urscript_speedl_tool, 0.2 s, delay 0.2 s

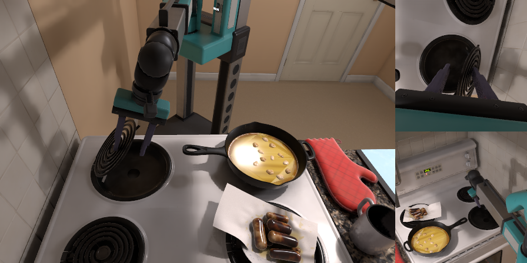R -157 503 462, -31 95 -9, -95 -32 -6, 60. Camera 620, 4 68 73, 100 -6 0

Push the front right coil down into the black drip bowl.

speedl(in_tool([0.000, -0.093, 0.062, 0.00, 0.00, 0.00]), a=5)
rq_move(136)
